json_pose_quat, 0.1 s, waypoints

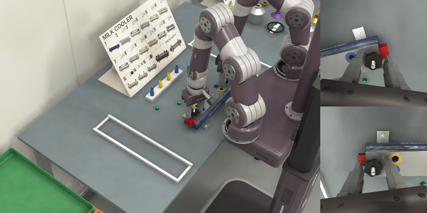R 299 -117 82, 0 0 -100, -17 99 0, 43. L 299 113 83, 0 0 -100, 43 90 0, 43. Base. Camera -336 1187 1445, 41 -55 -73, -80 -60 0
{"right": {"position": [0.299, -0.117, 0.082], "rotation": [0.001, -0.084, 0.996, 0.001], "gripper": 0.043}, "left": {"position": [0.299, 0.113, 0.083], "rotation": [0.000, -0.219, -0.976, 0.000], "gripper": 0.043}, "base": [0.000, 0.000, 0.000]}

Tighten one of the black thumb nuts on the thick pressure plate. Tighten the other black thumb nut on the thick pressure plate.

{"right": {"position": [0.299, -0.118, 0.082], "rotation": [0.000, -0.504, 0.863, -0.002]}, "left": {"position": [0.299, 0.113, 0.082], "rotation": [0.001, 0.217, -0.976, -0.001]}, "base": [0.000, 0.000, 0.001]}
